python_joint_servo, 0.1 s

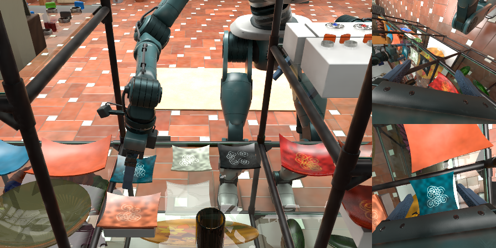R joints 27 36 -24 69 28 -87 95, 484 -441 16, 1 -23 -97, -100 -1 -1, 110. L joints 22 36 -66 130 34 -60 84, 285 -24 130, 20 -66 -73, -6 73 -68, 110. Torso joints 298. Camera 1114 -291 538, -85 -2 -53, -2 100 -1
right.servo_j([0.478, 0.633, -0.412, 1.204, 0.494, -1.525, 1.661])
right.gripper.move(0.110)
left.servo_j([0.391, 0.624, -1.148, 2.273, 0.588, -1.046, 1.458])
left.gripper.move(0.110)
torso.move(0.298)

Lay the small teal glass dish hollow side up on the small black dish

right.gripper.move(0.103)
